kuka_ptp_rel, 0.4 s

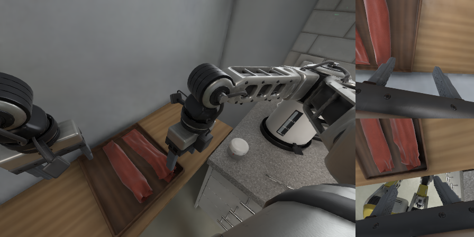R joints 76 50 -75 140 -91 86 -114, 278 -108 125, -1 23 -97, 38 -90 -22, 73. L joints 106 44 -104 128 -91 87 -82, 358 162 137, 13 12 -98, -27 96 8, 76. Torso joints 483. Base. Head -22 45. Camera 115 -30 449, 66 -27 -71, -37 -93 0

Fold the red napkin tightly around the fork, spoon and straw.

R: PTP_REL {A1 1.13, A2 6.36, A3 1.68, A4 1.80, A5 1.25, A6 2.13, A7 -5.11}
R: GRIP(87.0)
L: PTP_REL {A1 1.75, A2 15.00, A3 1.54, A4 11.17, A5 3.35, A6 0.23, A7 -4.94}
L: GRIP(87.2)
